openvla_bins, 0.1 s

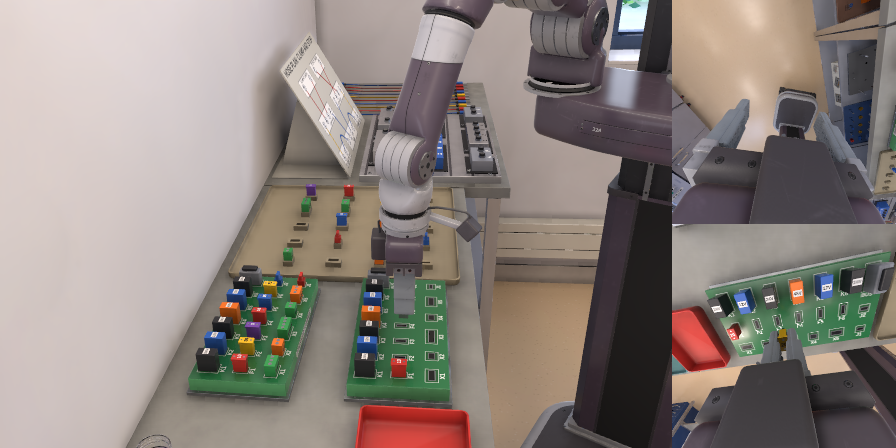R 99 113 963, 4 88 47, 12 -47 87, 12. L 437 134 678, 4 89 46, -81 -24 54, 94. Base. Camera 644, -4 -89 -46

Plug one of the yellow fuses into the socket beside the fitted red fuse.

126 137 121 128 128 128 0 128 128 128 128 128 128 255 128 128 128
